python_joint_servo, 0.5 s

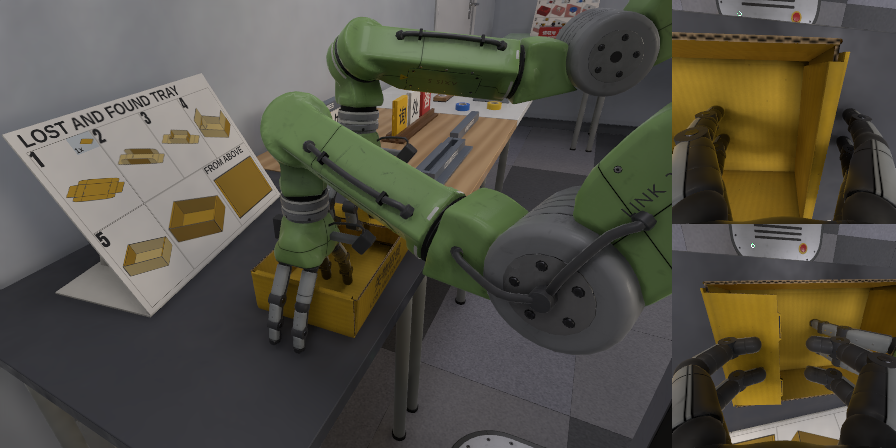R joints -19 -39 87 50 46 -117 -33, 409 -50 835, 0 13 -99, -3 99 13, 43, tips 19 -30 130, 18 30 130, -18 30 130, -18 -28 130. L joints -19 -15 33 86 133 130 63, 409 88 774, 1 0 -100, -3 100 0, 126, tips 19 74 147, 18 -75 146, -18 -74 146, -18 74 147. Torso joints 712. Base. Camera 146 481 1169, 43 -76 -49, -88 -46 -5
right.servo_j([-0.329, -0.686, 1.513, 0.872, 0.810, -2.034, -0.582])
right.gripper.move(0.043)
right.move_thumb(0.019, -0.030, 0.130)
right.move_index(0.018, 0.030, 0.130)
right.move_middle(-0.018, 0.030, 0.130)
right.move_ring(-0.018, -0.028, 0.130)
left.servo_j([-0.324, -0.264, 0.572, 1.504, 2.319, 2.272, 1.103])
left.gripper.move(0.126)
left.move_thumb(0.019, 0.074, 0.147)
left.move_index(0.018, -0.075, 0.146)
left.move_middle(-0.018, -0.074, 0.146)
left.move_ring(-0.018, 0.074, 0.147)
torso.move(0.712)
base.move(0.000, 0.000, 0.000)

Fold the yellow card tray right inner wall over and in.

right.servo_j([0.000, -0.724, 1.656, 0.839, 1.023, -2.272, -0.740])
right.move_thumb(0.019, -0.029, 0.131)
right.move_index(0.018, 0.029, 0.130)
right.move_middle(-0.018, 0.029, 0.130)
right.move_ring(-0.018, -0.029, 0.131)
left.servo_j([-0.365, -0.246, 0.553, 1.465, 2.264, 2.259, 1.141])
left.gripper.move(0.117)
left.move_thumb(0.018, 0.074, 0.147)
left.move_index(0.018, -0.063, 0.150)
left.move_middle(-0.018, -0.071, 0.148)
torso.move(0.711)
